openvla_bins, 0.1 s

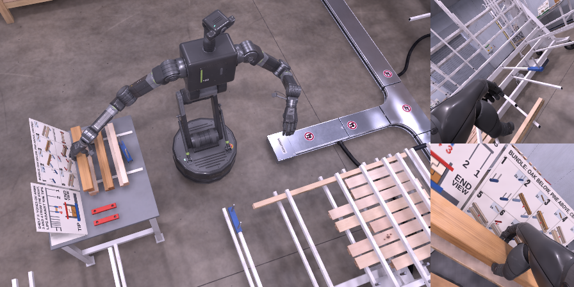R -805 81 2165, -5 46 89, -94 28 -20, 50, tips 15 14 125, 23 79 125, 6 79 125, -10 43 55, -22 41 51. L 395 -80 2056, -7 74 67, 9 -67 74, 60, tips 15 -9 124, 21 -84 125, 4 -84 125, -12 -85 122, -27 -87 109. Base. Camera 2116, 5 -46 -89

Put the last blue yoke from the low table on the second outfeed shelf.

127 128 128 128 129 128 94 128 128 128 128 128 128 128 128 128 128 128 128 128 128 128 128 128 128 128 128 128 158 128 128 128 128 128 128 128 128 128 128 128 128 128 128 128 128 128 128
